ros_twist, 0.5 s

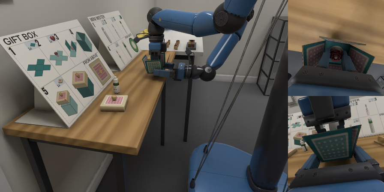R 432 -36 41, 100 1 4, 1 -100 0, 94. L 440 -36 47, -1 -1 -100, 1 -100 1, 37. Base. Camera 276 847 354, 22 -86 -45, -97 -24 -2

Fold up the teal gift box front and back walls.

right_twist: {linear: {x: 0.000, y: 0.000, z: 0.000}, angular: {x: 0.00, y: 0.00, z: 0.00}}
right_gripper: {position: 0.094}
left_twist: {linear: {x: 0.000, y: 0.000, z: -0.033}, angular: {x: 0.00, y: 0.00, z: 0.00}}
left_gripper: {position: 0.031}
cmd_vel: {linear: {x: 0.000, y: 0.000}, angular: {z: 0.000}}
